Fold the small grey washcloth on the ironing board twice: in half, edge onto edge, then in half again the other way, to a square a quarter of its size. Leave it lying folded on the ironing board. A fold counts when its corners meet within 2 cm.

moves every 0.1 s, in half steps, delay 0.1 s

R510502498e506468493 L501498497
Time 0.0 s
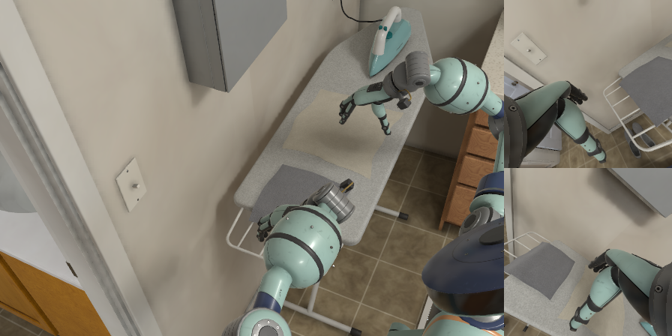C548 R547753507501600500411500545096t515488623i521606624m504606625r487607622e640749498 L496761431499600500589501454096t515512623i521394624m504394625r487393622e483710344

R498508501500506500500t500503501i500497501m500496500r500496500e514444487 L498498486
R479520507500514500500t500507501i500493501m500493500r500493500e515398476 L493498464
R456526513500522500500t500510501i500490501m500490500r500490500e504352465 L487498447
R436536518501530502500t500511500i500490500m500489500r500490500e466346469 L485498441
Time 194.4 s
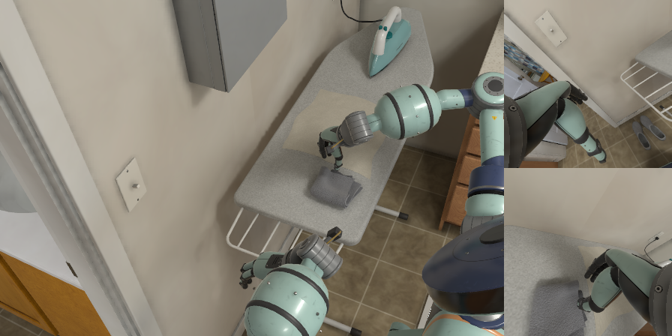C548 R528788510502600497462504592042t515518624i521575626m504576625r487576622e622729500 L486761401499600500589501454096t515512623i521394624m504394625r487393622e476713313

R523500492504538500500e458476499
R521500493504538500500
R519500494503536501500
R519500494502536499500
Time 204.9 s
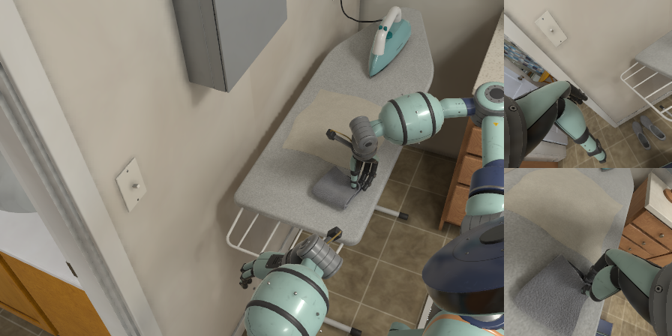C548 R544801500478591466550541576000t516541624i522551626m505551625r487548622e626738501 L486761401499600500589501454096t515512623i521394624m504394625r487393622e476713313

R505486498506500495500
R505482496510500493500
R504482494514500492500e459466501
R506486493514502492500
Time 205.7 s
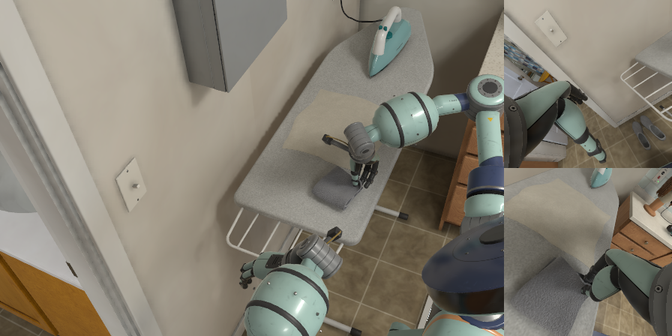C548 R544798499485596478554526580000t516541624i522551626m505551625r487548622e621732501 L486761401499600500589501454096t515512623i521394624m504394625r487393622e476713313

hold
hold
hold
R505498496501502497500
R508498494
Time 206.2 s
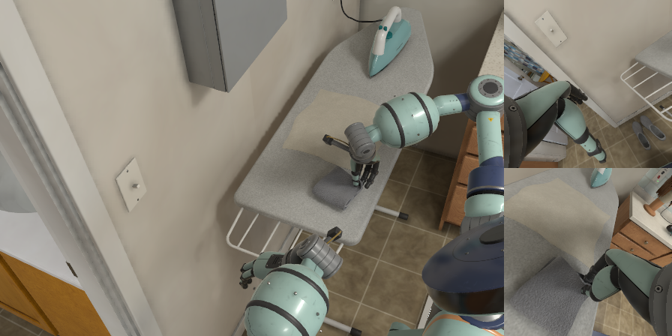C548 R545798499485596478554527580000t516541624i522551626m505551625r487548622e621732501 L486761401499600500589501454096t515512623i521394624m504394625r487393622e476713313

R508498494504500498500
R507498497504500498500
R502498499505498496500
R496500502506496495500
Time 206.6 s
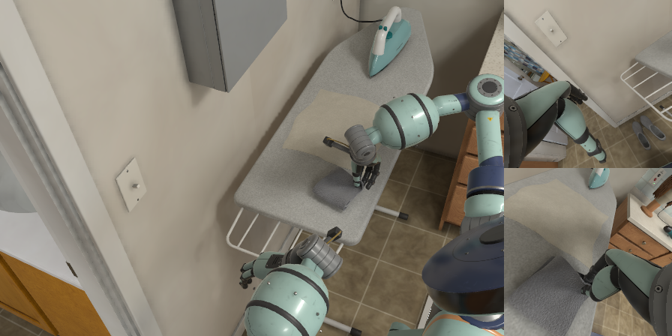C548 R546798498487597480555524580000t516541624i522551626m505550625r487548622e620731501 L486761401499600500589501454096t515512623i521394624m504394625r487393622e476713313

R490502502508496494500
R488502503508496494500
R491502504509498496500
R495502502507498497500
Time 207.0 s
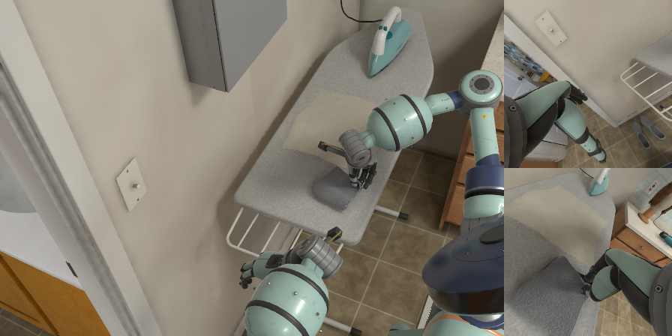C548 R544798499491598484554518582000t516541624i522551626m505550625r487548622e615727501 L486761401499600500589501454096t515512623i521394624m504394625r487393622e476713313

R498502501505500498500
R500500500
hold
hold
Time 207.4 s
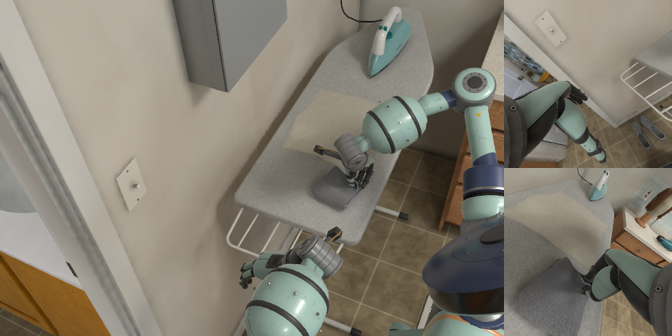C548 R542799500493599489553513584000t516541624i522551626m505550625r487548622e611725500 L486761401499600500589501454096t515512623i521394624m504394625r487393622e476713313

hold
R504496500t502525488i497484493m500494496r500502500
R505494502t500507496i499499498m499506499r500508500
R506492504t499485501i500516501m499514500r498526502
R508490503t499478501i497523500m499518500r499524500
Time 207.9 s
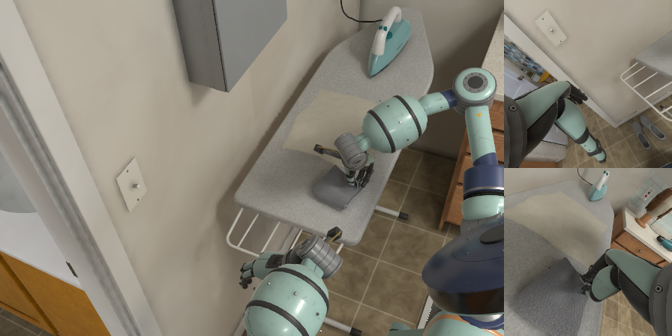C548 R542799500493599489553513584000t516541623i524553626m505554625r487552622e612725500 L486761401499600500589501454096t515512623i521394624m504394625r487393622e476713313

R509490505t500475501i498520499m500516500r501517500
R509490505t500486500i498512499m500512500r502507498
R507492506t500496500
R507492506i500501500
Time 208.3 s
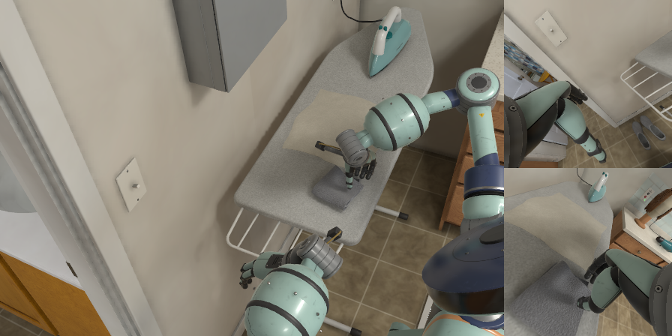C548 R543797501493599489553513584041t515518624i521574625m504573625r487574622e614725500 L486761401499600500589501454096t515512623i521394624m504394625r487393622e476713313

R507494506
R508494503
R508496503
R506496504
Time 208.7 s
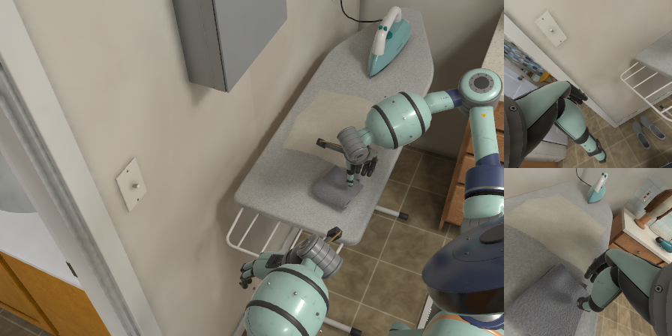C548 R544796502493599489553513583041t515519624i521575625m504575625r488575621e615726500 L486761401499600500589501454096t515512623i521394624m504394625r487393622e476713313

hold
hold
hold
R510474502
R516450506
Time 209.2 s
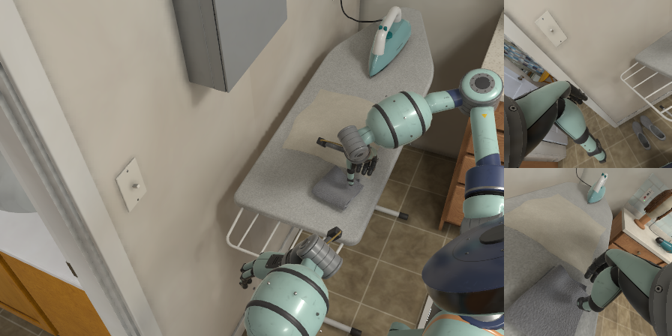C548 R544796503493599489553513583041t515519624i521575625m504575625r488575621e616726500 L486761401499600500589501454096t515512623i521394624m504394625r487393622e476713313

R523440507e507476490
R529444507500498500500e511468486
R531456506502484499500e517468484
R528470505505472498500e518476486
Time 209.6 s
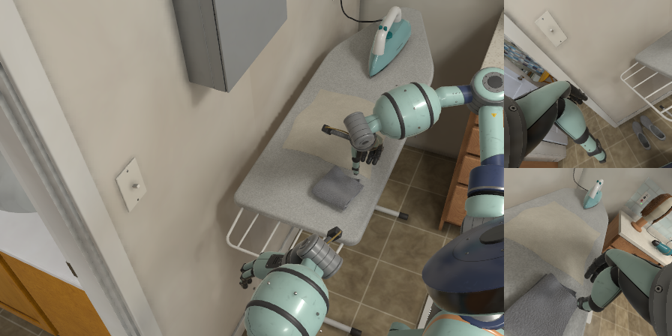C548 R548785504493599489553513584041t515519624i521575625m504575625r488575621e622724498 L486761401499600500589501454096t515512623i521394624m504394625r487393622e476713313

R530476504507466497500e525482487
R535476504507464497500e533486485
R541472504507462497500e543492483
R548472505507464497500e548510485
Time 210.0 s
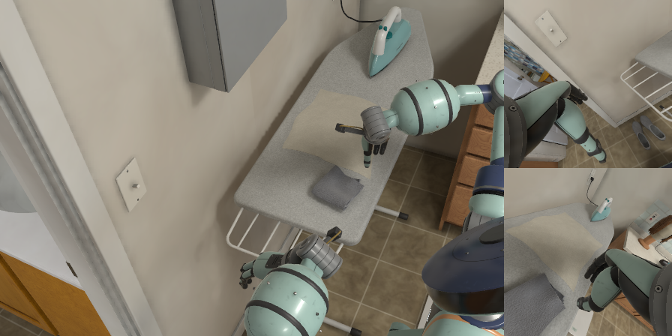C548 R553780506496600492531509595041t515519624i521575625m504575625r488575621e632724495 L486761401499600500589501454096t515512623i521394624m504394625r487393622e476713313

R546474506507468497500e543522489
R539476504506470499500e538506483
R537476503506470499500e537486475
R537476503505472498500e532484475
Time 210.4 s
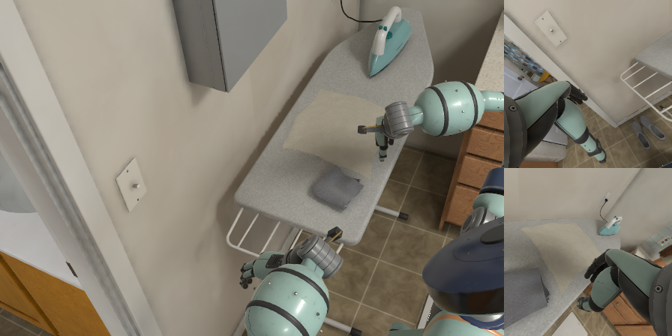C548 R560775507499600496506504600041t515519624i521575625m504575625r488575621e645730492 L486761402499600500589501454096t515512623i521394624m504394625r487393622e476713313

R534480502505476498500e525496482
R525488502504482500500e512504492
R514492502503490501500
R507496501502496499500
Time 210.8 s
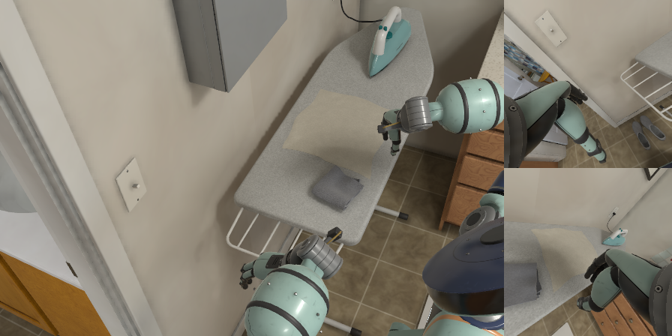C548 R566771507500600499489501599041t515519624i521575625m504575625r488575621e655726484 L486761401499600500589501454096t515512623i521394624m504394625r487393622e476713313

hold
hold
hold
R491506500500490500500t500498500i500503500m500503500r500503500
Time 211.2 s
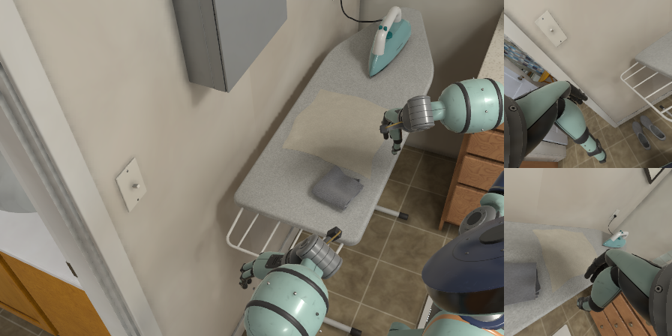C548 R566771507500600500487500599041t515519624i521575625m504575625r488575621e656726483 L486761401499600500589501454096t515512623i521394624m504394625r487393622e476713313

R474514501503482501500
R457524502503472501500t500498500i500502500
R445528500503466501500
R442530502503462501500
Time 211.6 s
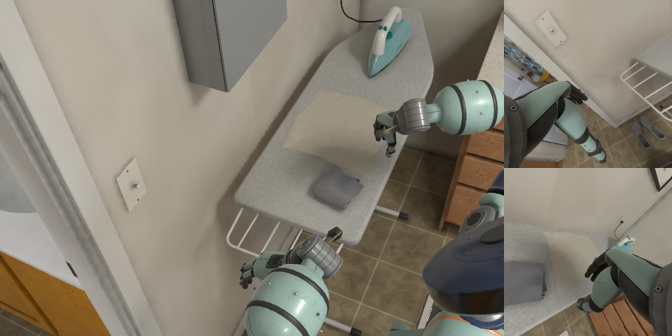C548 R562773508500600501479499598045t515517624i521577625m504577625r488577621e653729486 L486761401499600500589501454096t515512623i521394624m504394625r487393622e476713313

R444532501503462503500
R444532501503462503500
R445532500503462501500
R453530503503464501500
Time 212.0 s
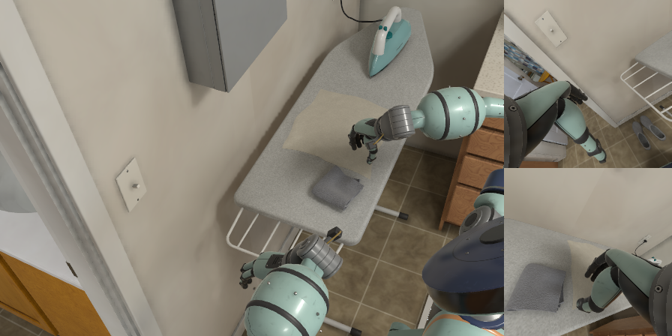C548 R546780508499600502450498586046t515517624i521577625m504577625r488578621e645739494 L486761401499600500589501454096t515512623i521394624m504394625r487393622e476713313

R464526503503466503500
R477522502503472503500
R487518501501482502500
R490522502499490503500
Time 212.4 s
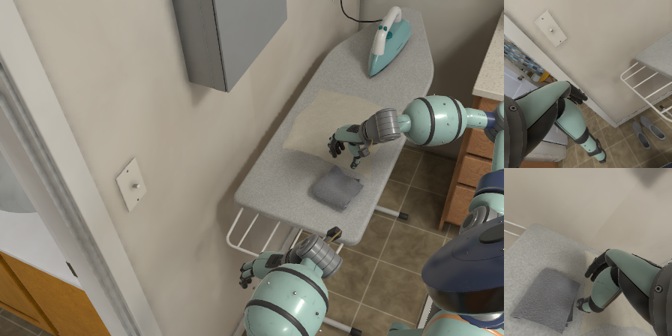C548 R536785508498600503432496573046t515517624i521577625m504578625r488578621e638753499 L486761402499600500589501454096t515512623i521394624m504394625r487393622e476713313

R488526503
R491532504
R494532505
R501534506
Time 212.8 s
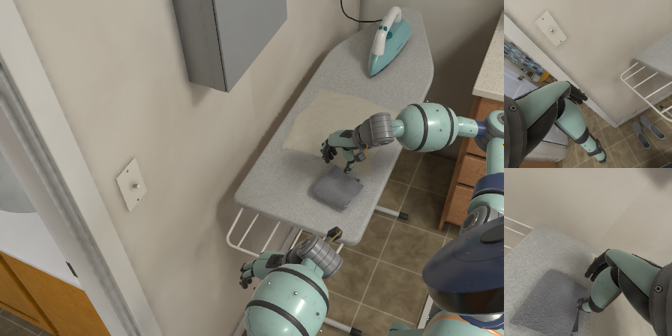C548 R531791509497600503427496568046t515517624i521577625m504578625r488578621e634761500 L486761402499600500589501454096t515512623i521394624m504394625r487393622e476713313

R502532505
R500524509
R496516511
R494506511
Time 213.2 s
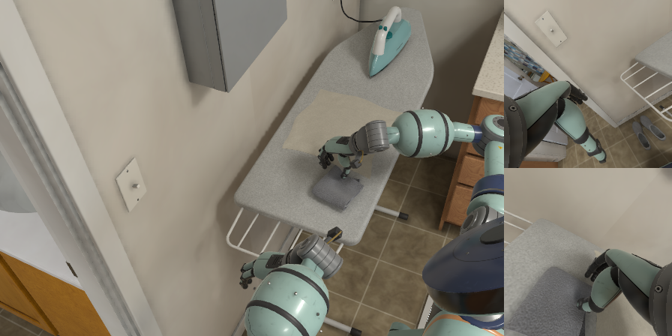C548 R529797510496600503427496568046t515517624i521577625m504577625r488578621e633765500 L486761401499600500589501454096t515512623i521394624m504394625r487393622e476713313

R493500510
R494496511
R492496512
R492498512
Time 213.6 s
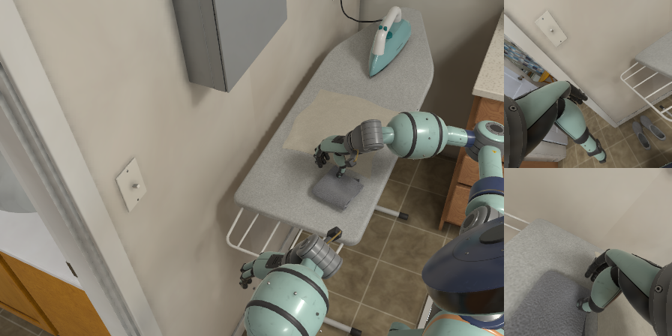C548 R527798512496600503427495568046t515517624i521577625m504578625r488578621e629770501 L486761401499600500589501454096t515512623i521394624m504394625r487393622e476713313

R492498512
hold
hold
hold
